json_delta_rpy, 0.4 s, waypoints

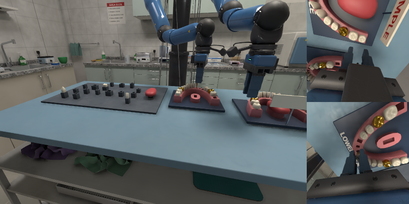R 501 139 986, 0 0 -100, 98 -21 0, 13. L 690 294 996, 0 1 -100, 100 0 0, 27. Base. Camera 1211 76 1151, -90 -21 -38, -22 97 0

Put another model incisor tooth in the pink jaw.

{"right": {"position": {"x": 0.2, "y": -0.1, "z": -7.7}, "rotation": {"roll": 0.1, "pitch": -0.1, "yaw": 0.1}, "grip": 0.00}, "left": {"position": {"x": -0.1, "y": 0.1, "z": 0.2}}, "base": {"forward": 0.0, "left": -0.2, "turn_left": 0.0}}
